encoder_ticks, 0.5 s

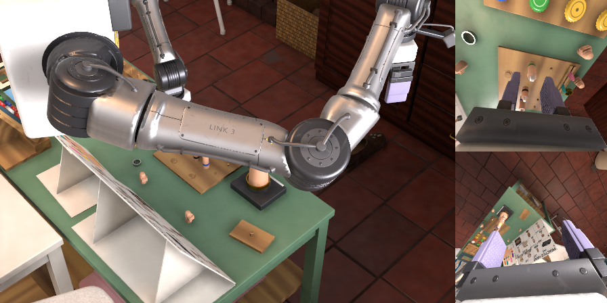R joints 75 21 -56 84 71 -115 54, 590 -121 560, 0 0 -100, 0 -100 0, 94. L joints 26 64 -97 110 27 -48 22, 195 347 92, 1 0 -100, 80 60 0, 36. Torso joints 622. Camera 157 -1083 1350, 9 71 -69, 99 -14 -2
2899,2289,1409,3000,2856,735,2661,94,2343,2774,945,3295,2350,1504,2293,36,622

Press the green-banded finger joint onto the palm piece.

2899,2289,1409,3000,2856,735,2661,94,2339,2760,943,3270,2352,1515,2284,36,621
